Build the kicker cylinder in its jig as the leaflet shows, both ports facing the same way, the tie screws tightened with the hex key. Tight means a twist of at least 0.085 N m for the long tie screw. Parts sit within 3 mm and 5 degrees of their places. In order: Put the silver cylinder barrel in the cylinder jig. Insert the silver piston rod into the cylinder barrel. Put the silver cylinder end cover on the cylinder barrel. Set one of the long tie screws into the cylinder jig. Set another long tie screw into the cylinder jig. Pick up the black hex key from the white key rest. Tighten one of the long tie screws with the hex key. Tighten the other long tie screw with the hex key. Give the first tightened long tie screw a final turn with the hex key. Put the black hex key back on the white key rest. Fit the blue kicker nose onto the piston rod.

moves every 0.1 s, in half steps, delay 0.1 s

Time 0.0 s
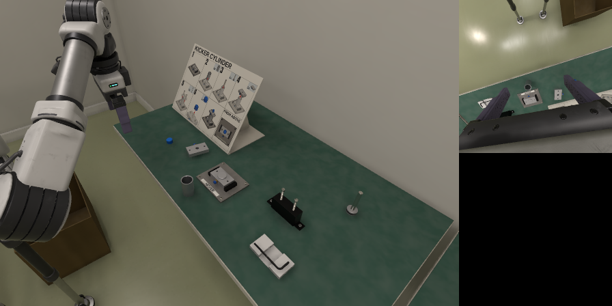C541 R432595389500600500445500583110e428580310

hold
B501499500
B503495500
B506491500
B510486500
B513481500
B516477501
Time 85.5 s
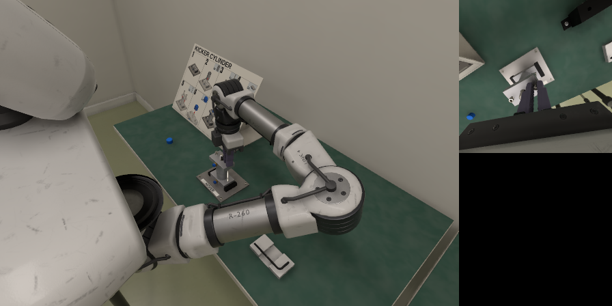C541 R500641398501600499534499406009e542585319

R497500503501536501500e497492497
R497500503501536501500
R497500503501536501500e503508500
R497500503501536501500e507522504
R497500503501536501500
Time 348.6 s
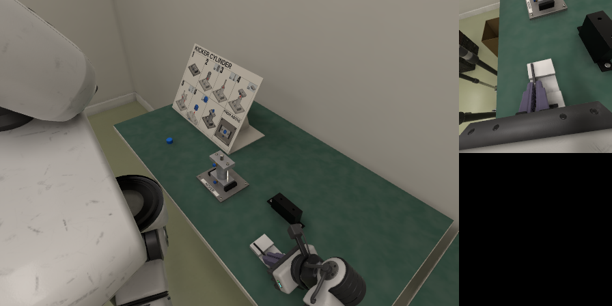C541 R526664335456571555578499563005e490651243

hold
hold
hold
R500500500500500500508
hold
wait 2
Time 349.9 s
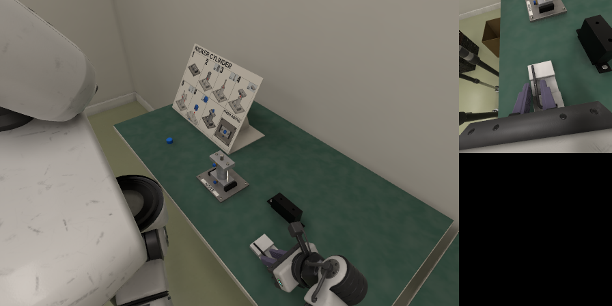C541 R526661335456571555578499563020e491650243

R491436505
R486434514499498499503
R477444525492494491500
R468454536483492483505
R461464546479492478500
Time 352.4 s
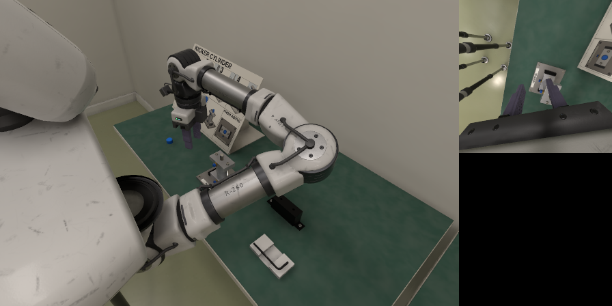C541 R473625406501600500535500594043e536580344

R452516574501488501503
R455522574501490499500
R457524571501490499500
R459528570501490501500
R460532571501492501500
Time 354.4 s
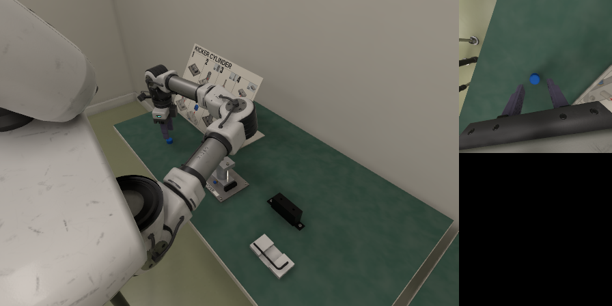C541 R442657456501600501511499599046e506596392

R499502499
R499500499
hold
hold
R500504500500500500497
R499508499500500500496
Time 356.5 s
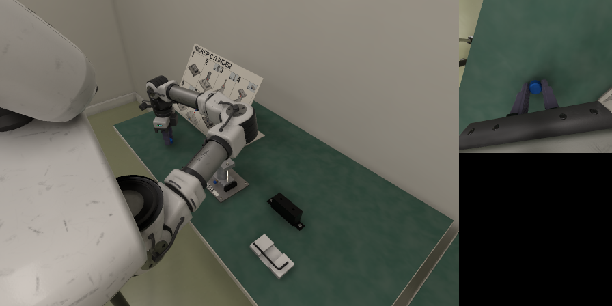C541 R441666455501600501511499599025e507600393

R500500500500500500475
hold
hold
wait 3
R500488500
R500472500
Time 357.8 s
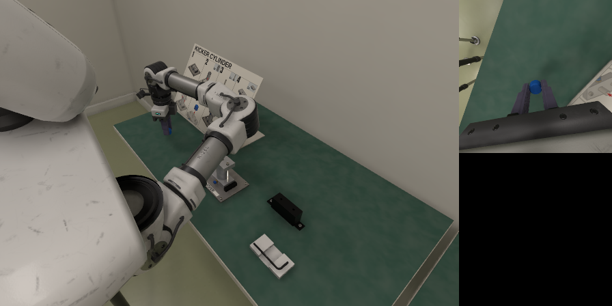C541 R443651454501600501511499599023e507594391

R543450458
R552458453
R553462452
R555462450
R556462449
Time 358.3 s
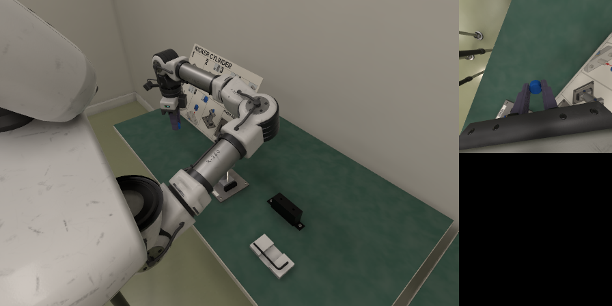C541 R455639443500600501511499599023e518587380

R558460450
R558458450
R556458449
R553460449
R555466447
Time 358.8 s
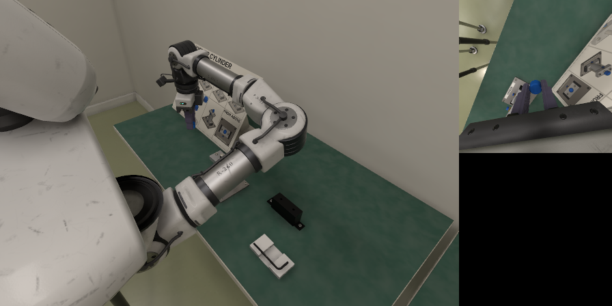C541 R471627429500600501511499599023e529582363

R558472447
R559484443
R559494440
R559500440
R555502442
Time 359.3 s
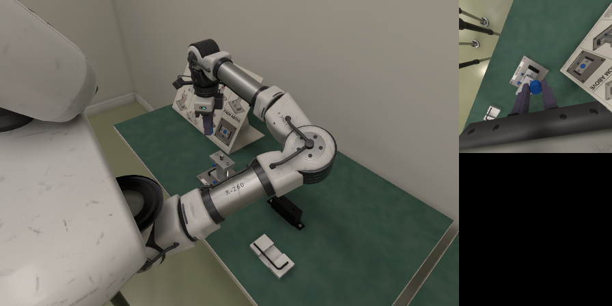C541 R487622413501600501511499599023e538582343

R543508453
R530518468
R516524485
R506526494
R500522500
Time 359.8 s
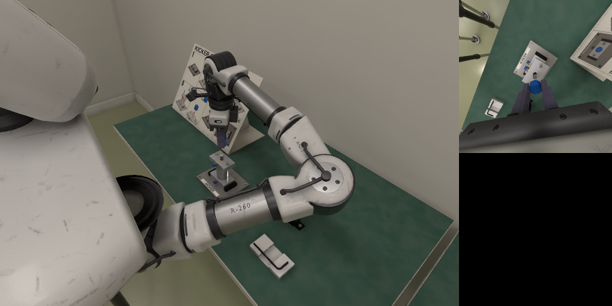C541 R495626404501600501511499599023e542587329

R499514501
hold
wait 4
R499502501
R499506501
R497510500
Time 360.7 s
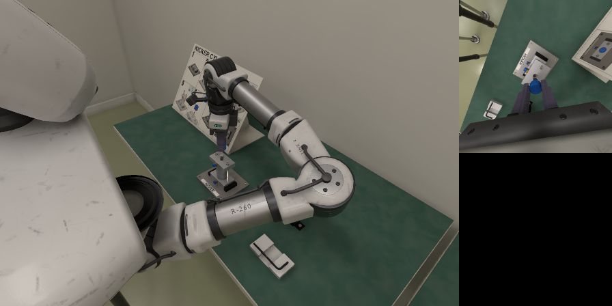C541 R495629404501600501511499599023e543589329

R499512499
R499512499
R497510500
R497510500
R500510500
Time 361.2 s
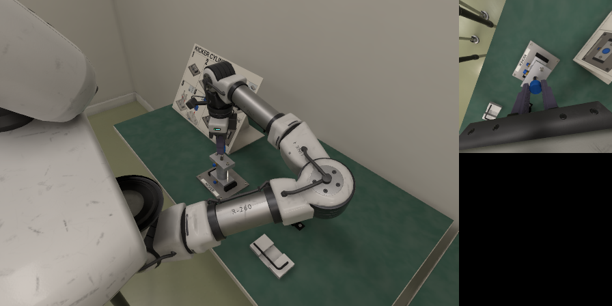C541 R494632404501600501511499599023e543590329

R501510499
R501508501
R501508501
R500506500
R501506499
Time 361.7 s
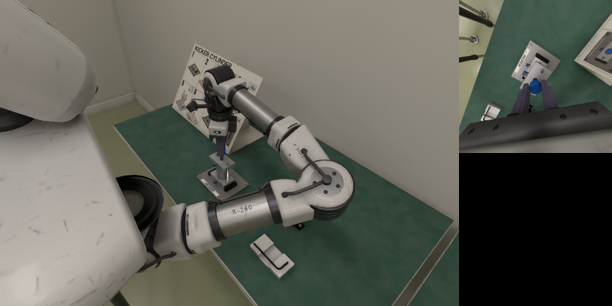C541 R495634404501600501511499599023e543591329

hold
R500504500
R500504500
R500506500
R500506500
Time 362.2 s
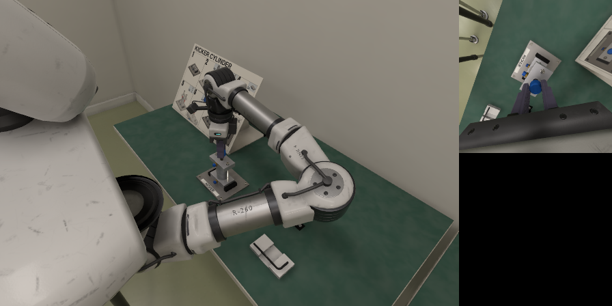C541 R495636404501600501511499599023e544592329

R500506500
R499508501
hold
R500500500
hold
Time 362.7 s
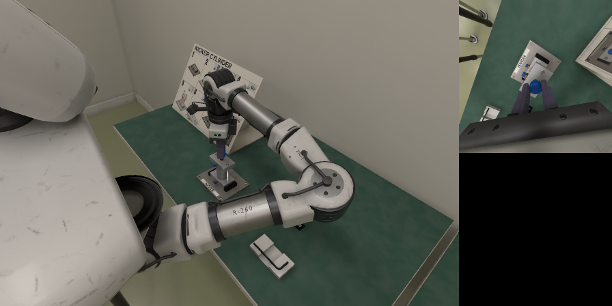C541 R495636404501600501511499599023e544592329

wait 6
R499500499
hold
R500502500
hold
R500504500
R500506500
hold
hold
R500508500
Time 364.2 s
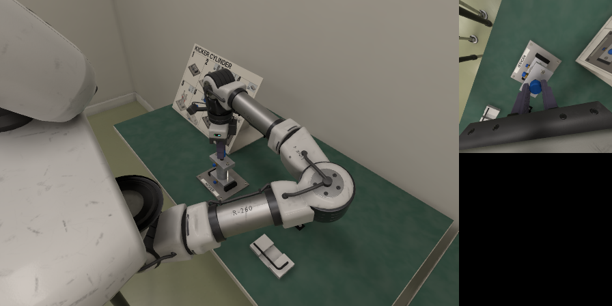C541 R495636404501600501511499599023e544592329

R500510500
hold
R500510500
hold
R499510499
R499510499
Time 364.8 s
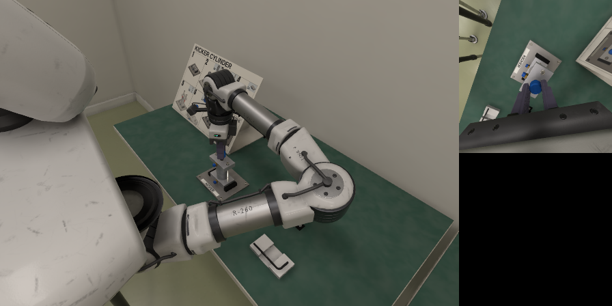C541 R495637404501600501511499599023e544592329

R500510500
hold
R501508499
R501510499
hold
R500510500
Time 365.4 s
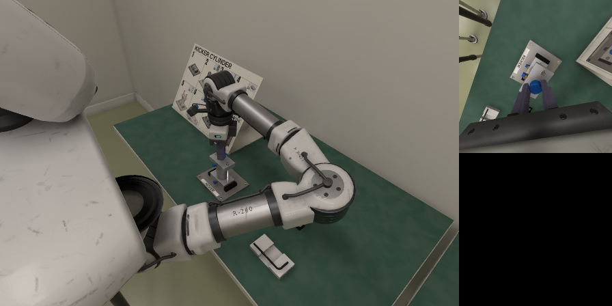C541 R495638404501600501511499599023e544593329

hold
R500512500
hold
R500514500
hold
R500516500
hold
R500518500
hold
R500520500
hold
R500522500
hold
R500522500
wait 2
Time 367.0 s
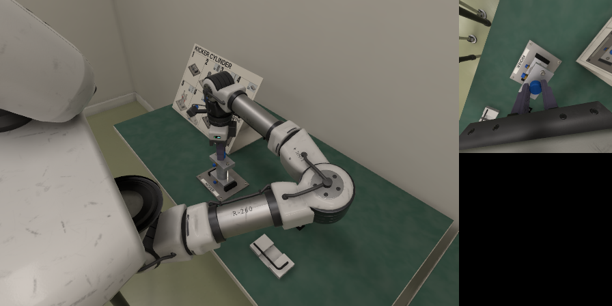C541 R495638404501600501511499599023e544593329

R500516500
R500512500
R500508500
R500504500
R500502500
R500498500
R500496500
R500494500
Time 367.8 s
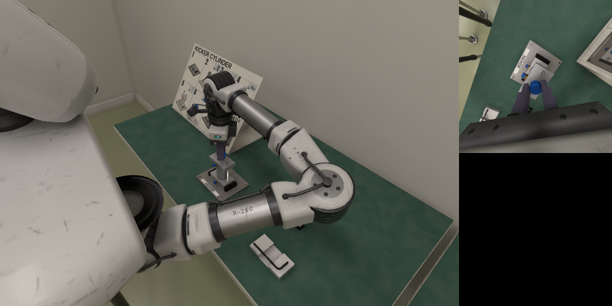C541 R495638404501600501511499599023e544593329

R500494500
R500494500
hold
hold
hold
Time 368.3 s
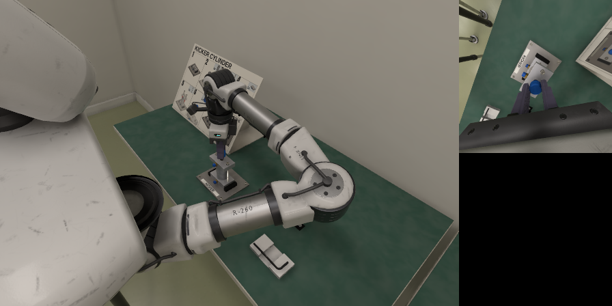C541 R495637404501600501511499599023e544592329

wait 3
R500504500
R500506500
R500506500
R500504500
R500504500
hold
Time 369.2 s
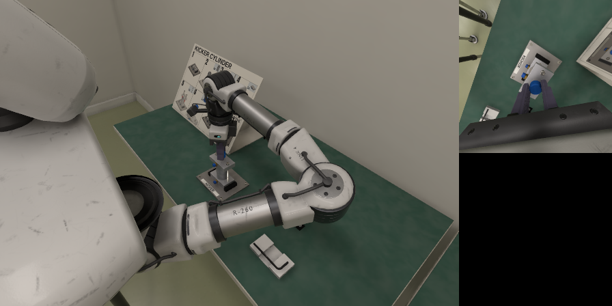C541 R495638404501600501511499599023e544593329

R500502500
R500504500
hold
R500500500
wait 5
R499500499500500500517
hold
hold
hold
hold
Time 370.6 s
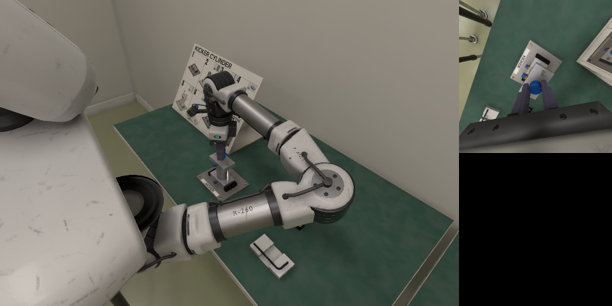C541 R495638404501600501511499599023e544593329

hold
hold
hold
R501488501500500500504
R501474501500500500513
R501458501
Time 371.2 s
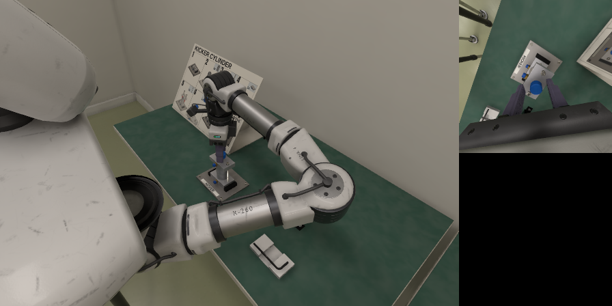C541 R495637404501600501511499599044e544592329

R501446499500500500512
R507440487
R515444469500500500511
R522456448
R527466433499500501511e497488425
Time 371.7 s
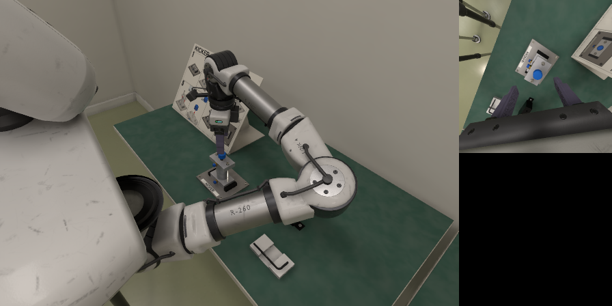C541 R496623401501600501511499599076e542587326

R531470429e495490416
R533472430500500500508e489490416
R528476437e486490425
R522480448499500499503e483486436
R516484462e487490454
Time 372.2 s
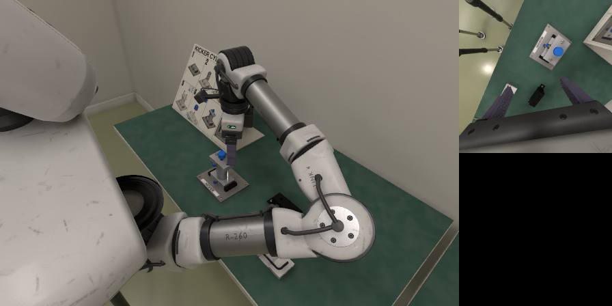C541 R504615383500600501511499599095e540584304

R513490473e492500469
R509494480499500501500e496504482
R506498486
R503498494
R501500499
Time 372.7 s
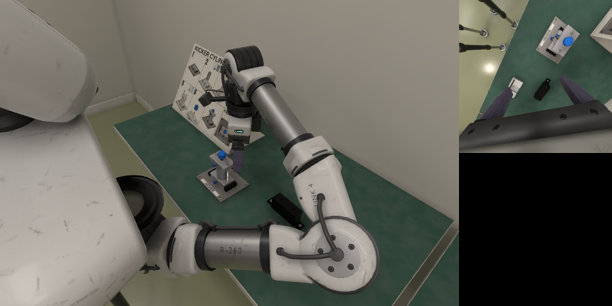C541 R507612375500600501511499599098e538584296

R501500499
hold
hold
hold
hold
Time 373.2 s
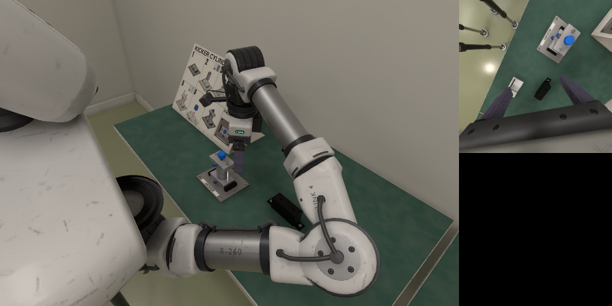C541 R508612375500600500511500599098e538584295

hold
hold
hold
hold
hold
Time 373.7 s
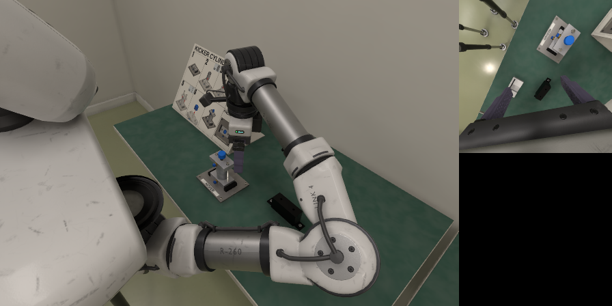C541 R508612375500600500511500599098e538584296

done
